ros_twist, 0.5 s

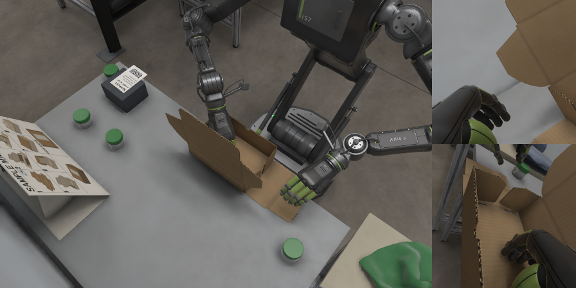R 482 -45 797, -1 1 -100, 53 85 0, 70, tips 14 3 124, 21 90 125, 5 87 124, -13 91 122, -27 93 108. L 519 223 860, 55 -26 -80, -81 8 -58, 35, tips 16 -21 124, 21 -71 125, 4 -71 125, -12 -71 122, -27 -74 110. Base. Camera 959 356 1801, -38 -36 -85, -66 75 -2

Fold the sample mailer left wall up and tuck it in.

right_twist: {linear: {x: -0.001, y: 0.000, z: -0.001}, angular: {x: 0.00, y: 0.00, z: 0.00}}
right_gripper: {position: 0.072}
right_thumb: {thumb_x: 0.000, thumb_y: 0.000, thumb_z: 0.000}
right_index: {index_x: 0.000, index_y: 0.000, index_z: 0.000}
right_middle: {middle_x: 0.000, middle_y: 0.000, middle_z: 0.000}
right_ring: {ring_x: 0.000, ring_y: 0.000, ring_z: 0.000}
right_little: {little_x: 0.000, little_y: 0.000, little_z: 0.000}
left_twist: {linear: {x: -0.198, y: 0.004, z: -0.028}, angular: {x: 0.00, y: -0.06, z: -0.01}}
left_gripper: {position: 0.055}
left_thumb: {thumb_x: 0.000, thumb_y: 0.015, thumb_z: 0.000}
left_index: {index_x: 0.000, index_y: -0.018, index_z: 0.000}
left_middle: {middle_x: 0.000, middle_y: -0.018, middle_z: 0.000}
left_ring: {ring_x: 0.000, ring_y: -0.018, ring_z: 0.000}
left_little: {little_x: 0.000, little_y: -0.018, little_z: 0.000}
cmd_vel: {linear: {x: 0.000, y: 0.000}, angular: {z: 0.000}}
